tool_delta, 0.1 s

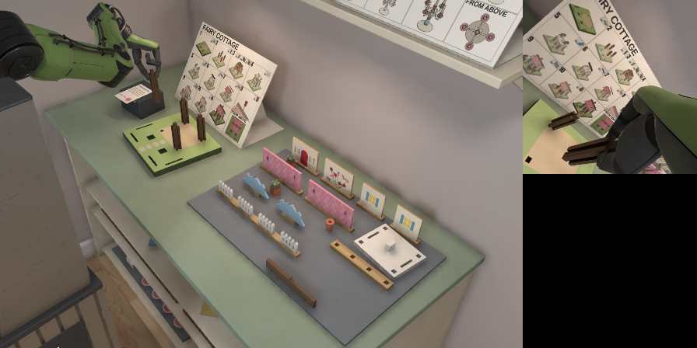R -335 800 1441, 21 92 -33, 87 -2 49, 5, tips 16 32 124, 16 59 125, 6 45 62, -10 43 56. Base. Camera 1859, 1 64 77, 100 -1 0

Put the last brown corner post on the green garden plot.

R501500500500500500495t502519494i503483493m500500500r500500500
